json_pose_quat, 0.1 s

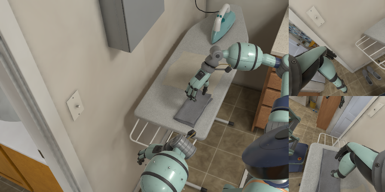R 430 -392 977, 0 -4 -100, 48 88 -3, 42, tips 15 18 124, 21 75 126, 4 75 125, -12 76 122. L 426 52 1061, 0 0 -100, -100 0 0, 96, tips 15 12 123, 21 -106 124, 4 -106 125, -13 -107 122. Camera 117 577 2097, 36 -57 -74, -89 -45 -8
{"right": {"position": [0.430, -0.392, 0.977], "rotation": [0.003, 0.249, 0.968, -0.018], "gripper": 0.042, "thumb": [0.015, 0.018, 0.124], "index": [0.021, 0.075, 0.126], "middle": [0.004, 0.075, 0.125], "ring": [-0.012, 0.076, 0.122]}, "left": {"position": [0.426, 0.052, 1.061], "rotation": [0.001, -0.707, 0.707, 0.001], "gripper": 0.096, "thumb": [0.015, 0.012, 0.123], "index": [0.021, -0.106, 0.124], "middle": [0.004, -0.106, 0.125], "ring": [-0.013, -0.107, 0.122]}}

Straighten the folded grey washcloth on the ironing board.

{"right": {"position": [0.443, -0.354, 0.968], "rotation": [0.002, 0.172, 0.985, -0.028], "index": [0.021, 0.075, 0.125]}, "left": {"rotation": [0.000, -0.707, 0.707, 0.000]}}
